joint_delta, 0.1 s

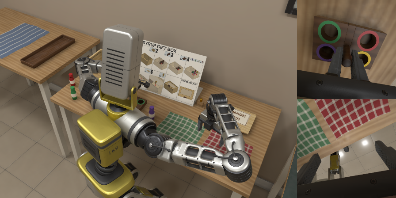R joints 138 71 -121 128 -70 93 -126, 320 -278 191, 0 0 -100, 0 -100 0, 110. L joints 58 68 -62 135 81 -97 -8, 308 243 64, 0 0 -100, -95 -31 0, 17. Torso joints 349. Base. Camera -434 -689 1150, 50 54 -67, 73 -68 0

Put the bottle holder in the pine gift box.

L552495542502575446536483 B500500500
